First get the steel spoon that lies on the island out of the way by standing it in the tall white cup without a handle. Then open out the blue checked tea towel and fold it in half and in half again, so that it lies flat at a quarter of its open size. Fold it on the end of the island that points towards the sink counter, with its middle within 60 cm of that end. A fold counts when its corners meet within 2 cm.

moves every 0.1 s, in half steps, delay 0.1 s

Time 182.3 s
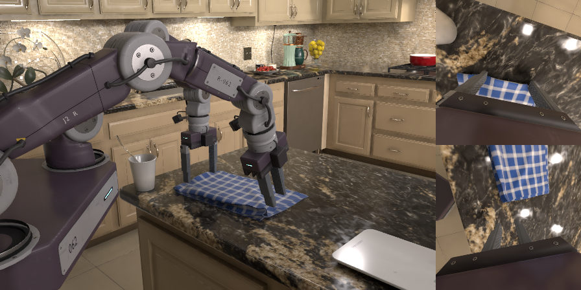C517 R532600469523593527561464571032e468515414 L483619558500600500568501573105e454509519

L499490497
L499480497
L499468497
L503462499500500500490
L521466512504500497472
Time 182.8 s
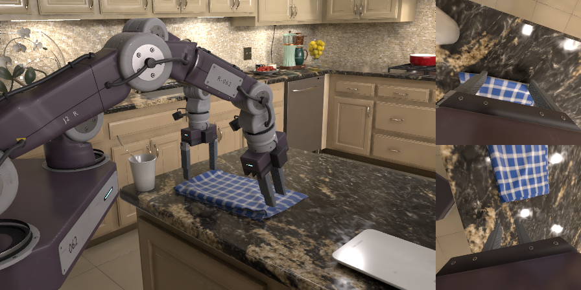C517 R532600469523593527561464571032e468515414 L484614558500600500568500573105e453506517

L540474527505498496460
L558486539506498494460
R498498499 L571496546507498492460
L569504545507498492469
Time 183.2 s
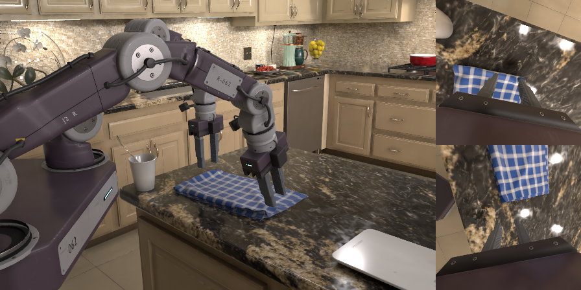C517 R532600469523593527561464571032e468515414 L494610564503600503567496574034e458513519

L562510541507498495500
L545514530507498495500
L529514518505498496500
L511506509
